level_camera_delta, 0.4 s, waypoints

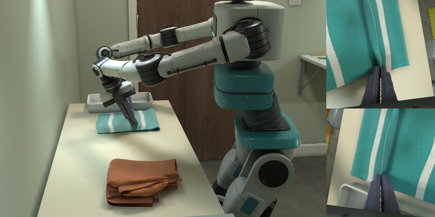R -141 548 1740, 43 90 -6, -89 41 -18, 4. L -115 547 1533, 40 90 18, 91 -42 6, 4. Base. Camera 1344, 0 30 95, 100 0 0

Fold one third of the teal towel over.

R522466502499502511498 L522466503498499511499 B500500500
